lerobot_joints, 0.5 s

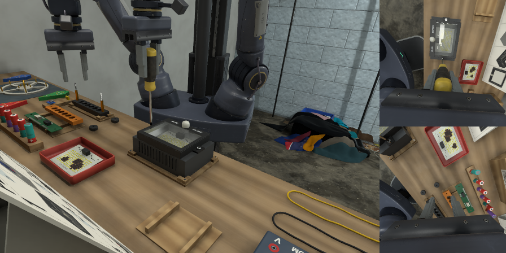R joints 26 16 44 96 -31 81 -22, 425 -228 971, 0 0 -100, 72 -69 0, 39. L joints -43 30 -9 77 -12 84 109, 432 2 1015, 0 1 -100, 95 -32 0, 29. Torso joints 404. Base. Camera 978 285 1163, -86 -27 -43, -32 94 5
{"right_j1.pos": 26.4, "right_j2.pos": 16.1, "right_j3.pos": 43.6, "right_j4.pos": 95.6, "right_j5.pos": -30.6, "right_j6.pos": 80.7, "right_j7.pos": -22.4, "right_grip.pos": 36, "left_j1.pos": -43.4, "left_j2.pos": 30.4, "left_j3.pos": -8.8, "left_j4.pos": 77.5, "left_j5.pos": -12.4, "left_j6.pos": 84.4, "left_j7.pos": 109.1, "left_grip.pos": 27, "t1.pos": 404.2, "forward.pos": 0.0, "left.pos": 0.0, "turn_left.pos": 0.0}

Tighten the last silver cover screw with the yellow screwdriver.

{"right_j1.pos": 26.3, "right_j2.pos": 16.0, "right_j3.pos": 43.6, "right_j4.pos": 95.5, "right_j5.pos": -30.6, "right_j6.pos": 80.8, "right_j7.pos": -22.4, "right_grip.pos": 36, "left_j1.pos": -34.6, "left_j2.pos": 29.6, "left_j3.pos": 4.5, "left_j4.pos": 79.3, "left_j5.pos": -18.0, "left_j6.pos": 84.2, "left_j7.pos": 46.5, "left_grip.pos": 0, "t1.pos": 403.7, "forward.pos": 0.0, "left.pos": -0.1, "turn_left.pos": 0.0}
